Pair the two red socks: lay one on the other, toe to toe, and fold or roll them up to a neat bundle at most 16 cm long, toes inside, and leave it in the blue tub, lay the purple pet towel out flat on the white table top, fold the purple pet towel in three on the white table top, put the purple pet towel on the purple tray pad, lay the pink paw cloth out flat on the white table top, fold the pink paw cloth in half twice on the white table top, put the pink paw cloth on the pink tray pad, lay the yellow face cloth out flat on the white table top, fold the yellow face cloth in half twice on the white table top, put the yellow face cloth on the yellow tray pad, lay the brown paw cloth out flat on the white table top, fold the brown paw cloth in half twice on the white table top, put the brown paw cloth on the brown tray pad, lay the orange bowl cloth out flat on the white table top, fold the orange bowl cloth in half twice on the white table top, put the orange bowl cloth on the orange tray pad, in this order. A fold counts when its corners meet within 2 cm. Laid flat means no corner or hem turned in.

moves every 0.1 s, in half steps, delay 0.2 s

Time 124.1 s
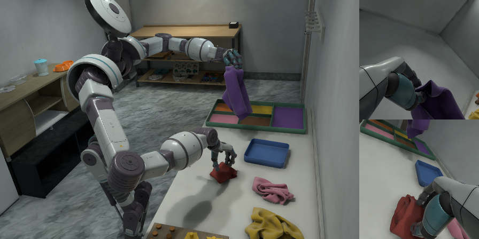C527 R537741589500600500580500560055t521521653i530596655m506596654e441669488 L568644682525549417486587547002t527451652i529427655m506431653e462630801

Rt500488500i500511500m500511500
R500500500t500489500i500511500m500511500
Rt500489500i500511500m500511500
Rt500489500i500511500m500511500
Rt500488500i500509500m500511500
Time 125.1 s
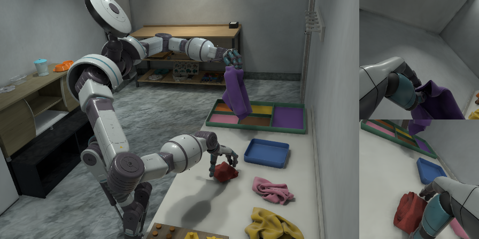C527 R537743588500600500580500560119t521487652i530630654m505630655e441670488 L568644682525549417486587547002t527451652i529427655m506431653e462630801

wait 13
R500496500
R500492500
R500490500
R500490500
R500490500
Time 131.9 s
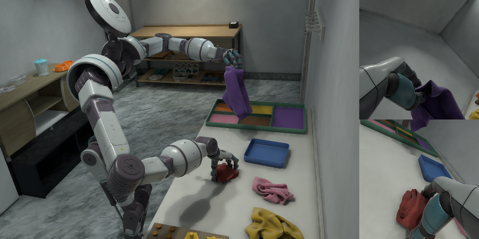C527 R537750589501600501580498560109t521496654i530624655m506628654e441673489 L568644682525549417486587547002t527451652i529427655m506431653e462631801

Rt500502500i500499500m500498500
Rt500512501i500493501m500495501
Rt500503500i500498500m500497501
Rt500502500i500495500m500493501
Rt500498500i500497500
Rt500503500i500495500m500491500
Rt500505500i500495500m500489500
Ri500492500m500487501
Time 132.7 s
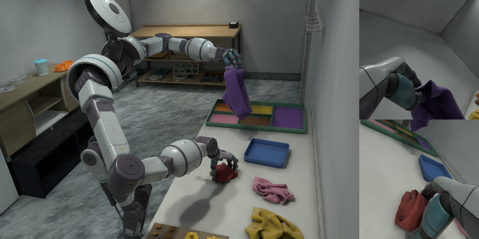C527 R538750589501600501580499560099t521501653i529617655m506622654e441673490 L568644682525549417486587547002t527451652i529427655m506431653e462630801

Rt500505500i500494500m500488501
Rt500507500i500493500m500488500
Rt500509500i500494500m500489500
Rt500511500i501492500m500489500
Rt500510500i501490500m500495500
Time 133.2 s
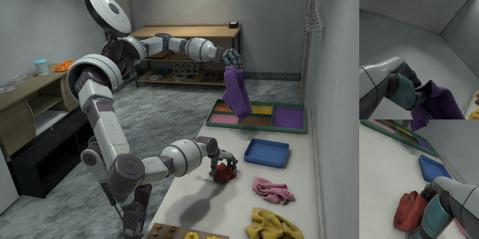C527 R538750589501600501580499560079t521508653i529609654m505606654e441673489 L568644682525549417486587547002t527451652i529427655m506431653e462630801

Rt500509500i500489500m500495500
Rt500503500i500495500m500495500
Rt500503500i500495500
Rt501503500i500495500
Rt501510499i500493500m500498500
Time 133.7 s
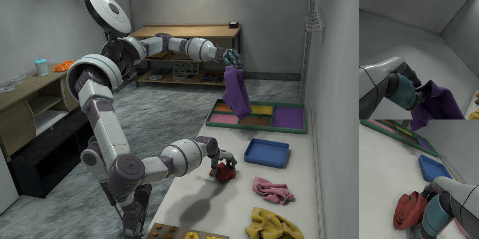C527 R537750589501600501580499560059t521519653i530599654m506597654e441673490 L568644682525549417486587547002t527451652i529427655m506431653e462630801

Rt502522496i500485498m500494499
Rt502530493i500479496m501490498
Rt501520495i500484497m500490498
Rt500506500i500493500m500494500
Rt499495502i500499501m500497501
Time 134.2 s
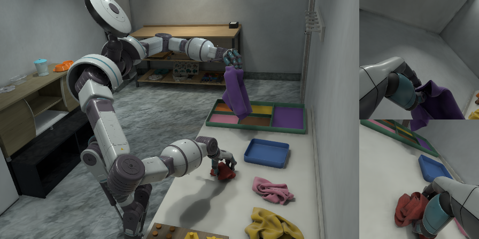C527 R537750589501600501580499560030t522538650i530586653m506590653e441673490 L568644682525549417486587547002t527451652i529427655m506431653e462631801

Rt499494503i500500502
Rt500494502i500501501m500498501
R500500500t500496502i500502501
R500494500
R500484500t500498501
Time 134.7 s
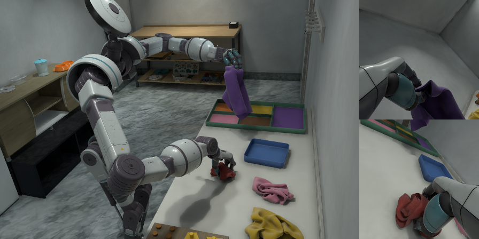C527 R537750589501600500580499560025t522537652i530581653m506584653e441673490 L568644682525549417486587547002t527451652i529427655m506431653e462630801

R502474502
R503468504
R502466502
R502468502t500499500
R502472502
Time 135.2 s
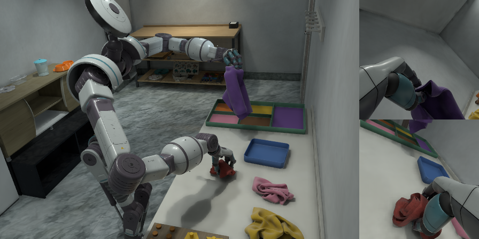C527 R538744589500600500580500560029t522534653i530583654m506583654e442671489 L568644682525549417486587547002t527451652i529427655m506431653e462630801

R502478502
R502482500
hold
hold
hold
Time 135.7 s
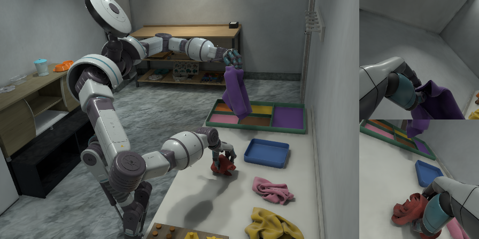C527 R538738589500600500580500560030t521533653i530583654m506583654e443669488 L568644682525549417486587547002t527451652i529427655m506431653e462630801

hold
hold
hold
hold
hold
R503484504
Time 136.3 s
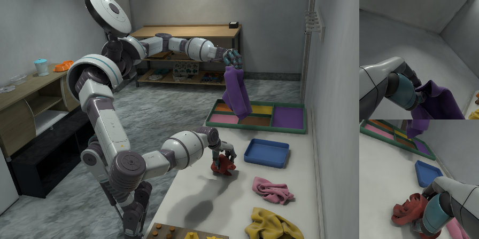C527 R538738589500600500580500560030t521533653i530583654m506583654e443669488 L568644682525549417486587547002t527451652i529427655m506431653e462630801

R507468505
R514450508
R516446511
R523444514
R527456516
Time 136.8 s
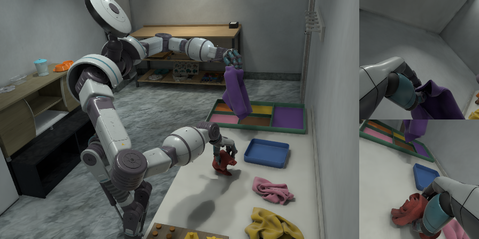C527 R540730591500600500580500560030t521533653i530583654m506583654e444667488 L568644682525549417486587547002t527451652i529427655m506431653e462630801

R536468520500502500500
R543478523500504500500
R551482528500506500500
R556486529500506500500
R561490534500506500500
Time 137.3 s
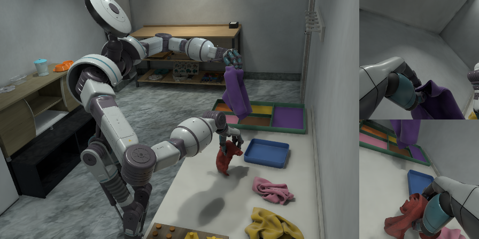C527 R551721596500600500582500558030t521533653i530583654m506583654e456665493 L568644682525549417486587547002t527451652i529427655m506431653e462630801

R565490533500506500500
R567490535500506498500
R567492537500506498500
R565494537500506498500
R563498536500506498500
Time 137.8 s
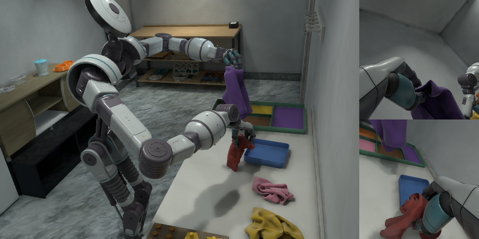C527 R568718606499600500585500553030t521533653i530583654m506583654e470666505 L568644682525549417486587547002t527451652i529427655m506431653e462630801

R561500534500506498500
R561502534500506498500
R559504534500506498500
R557508535500508498500
R557510535500508498500
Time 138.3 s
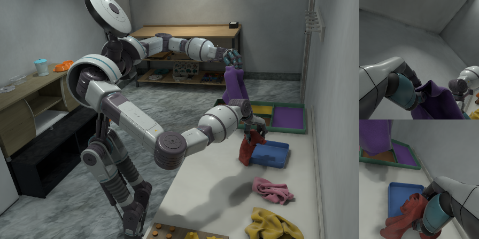C527 R584718615499600500587500549030t521533653i530583654m506583654e483667518 L568644682525549417486587547002t527451652i529427655m506431653e462630801

R557512535500506498500
R554514533500506498500
R550514530500506498500
R539514524500504498500
R528510520500504498500
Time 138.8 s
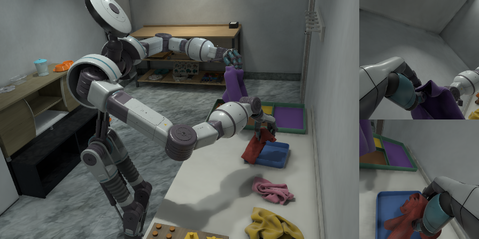C527 R598721624499600500590501543030t521533653i530583654m506583654e492667533 L568644682525549417486587547002t527451652i529427655m506431653e462630801

R514506510
hold
hold
hold
hold
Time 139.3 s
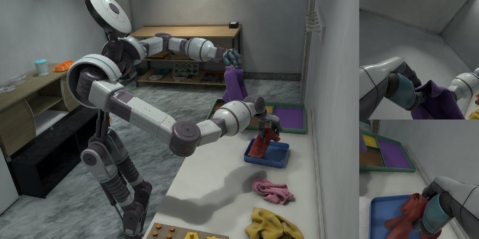C527 R602723626500600500591500542030t521533653i530583654m506583654e494667537 L568644682525549417486587547002t527451652i529427655m506431653e462630801

hold
hold
hold
hold
hold
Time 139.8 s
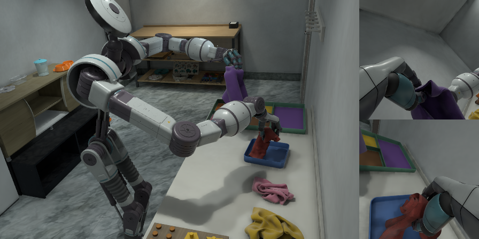C527 R602723626500600500591500542030t521533653i530583654m506583654e494667537 L568644682525549417486587547002t527451652i529427655m506431653e462630801

R502488500
R506476501
R511462502500502500500
R513456506
R519452507500502500500
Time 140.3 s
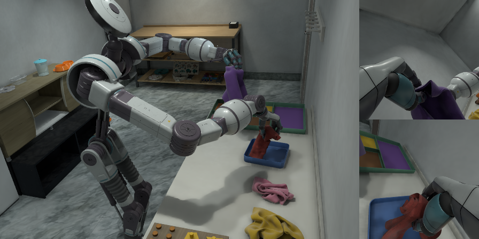C527 R603719626500600500591500541030t521533653i530583654m506583654e495665537 L568644682525549417486587547002t527451652i529427655m506431653e462630801

R522454508500504500500
R526462512
R529472513500502500500
R537482514e521490537
R546484518
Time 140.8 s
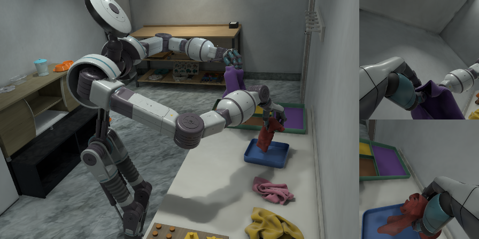C527 R609709629500600500592500539030t521533653i530583654m506583654e499660540 L568644682525549417486587547002t527451652i529427655m506431653e462630801

R550488522
R551488524
R542494521
R531500515
R519512507
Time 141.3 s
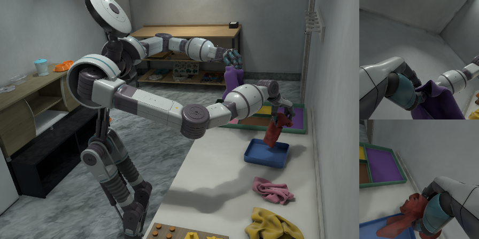C527 R622705634499600500592501539030t521533653i530583654m506583654e506655555 L568644682525549417486587547002t527451652i529427655m506431653e462630801

R513518504
R506516501
hold
hold
hold
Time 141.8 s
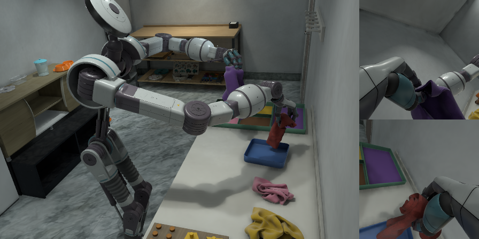C527 R625708635500600500592500539030t521533653i530583654m506583654e507655559 L568644682525549417486587547002t527451652i529427655m506431653e462631801

hold
hold
hold
hold
hold
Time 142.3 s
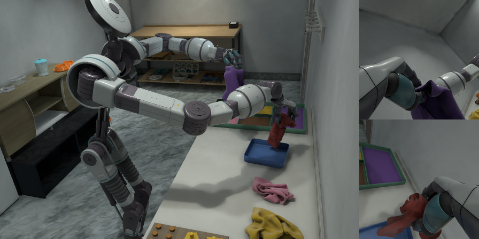C527 R625708635500600500592500539030t521533653i530583654m506583654e507655559 L568644682525549417486587547002t527451652i529427655m506431653e462630801

hold
hold
hold
hold
hold
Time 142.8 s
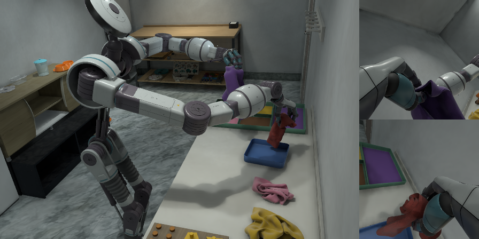C527 R625708635500600500592500539030t521533653i530583654m506583654e507655559 L568644682525549417486587547002t527451652i529427655m506431653e462631801

hold
hold
hold
hold
hold
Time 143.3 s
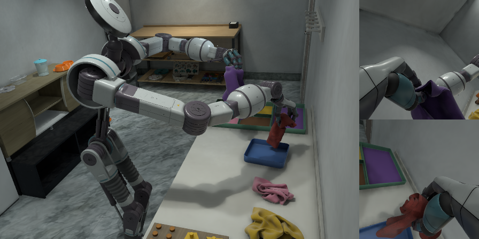C527 R625708635500600500592500539030t521533653i530583654m506583654e507655559 L568644682525549417486587547002t527451652i529427655m506431653e462631801

hold
R498508498
R495516497
R491524495
R487526494
R480526491
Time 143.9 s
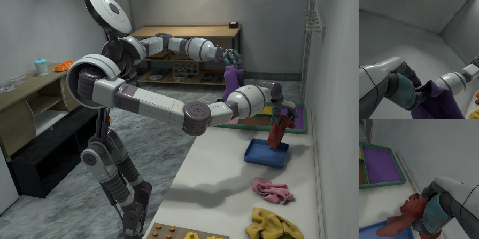C527 R624710635500600500592500539030t521533653i530583654m506583654e506657558 L568644682525549417486587547002t527451652i529427655m506431653e462631801

R476524488
R471522487
R467522487
R467524487
R469524487e481526475
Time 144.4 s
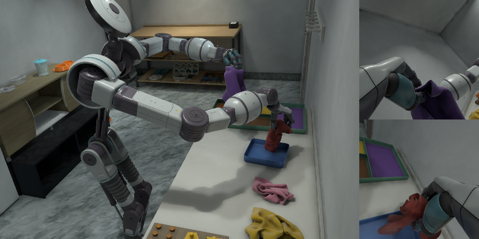C527 R618717632500600500592500539030t521533653i530583654m506583654e503661551 L568644682525549417486587547002t527451652i529427655m506431653e462631801

R471528487
R472528489
R474528488
R474528490
R474530490
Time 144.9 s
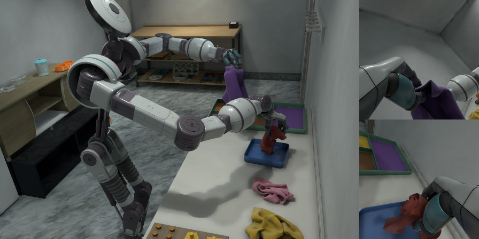C527 R610724629500600500592500539030t521533653i530583654m506583654e498667544 L568644682525549417486587547002t527451652i529427655m506431653e462631801

R476530488
R474532490
R476530490
R478530490
R481528493
